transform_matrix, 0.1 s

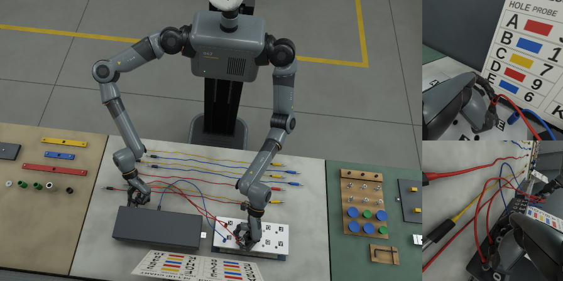R 656 -300 38, 76 -20 -62, 8 97 -21, 2, tips 17 32 107, 25 55 109, 6 45 64, -14 43 56. L 766 138 107, 40 -61 -69, -74 -66 14, 1, tips 17 -33 108, 25 -57 109, 6 -45 63, -14 -43 56. Base. Camera 965 23 1394, -44 -3 -90, -12 99 3
right matrix: -0.650 0.084 0.755 0.656 -0.107 0.974 -0.201 -0.300 -0.752 -0.212 -0.624 0.038; gripper: 0.002; thumb: 0.017 0.032 0.107; index: 0.025 0.055 0.109; middle: 0.006 0.045 0.064; ring: -0.014 0.043 0.056
left matrix: 0.535 -0.742 0.404 0.766 -0.452 -0.655 -0.605 0.138 0.714 0.141 -0.686 0.107; gripper: 0.001; thumb: 0.017 -0.033 0.108; index: 0.025 -0.057 0.109; middle: 0.006 -0.045 0.063; ring: -0.014 -0.043 0.056
base: 0.000 0.000 0.000

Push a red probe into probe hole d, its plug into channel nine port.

right matrix: -0.648 0.082 0.757 0.669 -0.109 0.974 -0.199 -0.299 -0.754 -0.212 -0.622 0.037; gripper: 0.000; thumb: 0.021 0.055 0.096; index: 0.023 0.034 0.092; middle: 0.006 0.045 0.063; ring: -0.014 0.043 0.057
left matrix: 0.543 -0.739 0.398 0.769 -0.453 -0.657 -0.603 0.138 0.707 0.148 -0.691 0.092; gripper: 0.000; thumb: 0.021 -0.055 0.096; index: 0.023 -0.037 0.094; ring: -0.013 -0.042 0.056
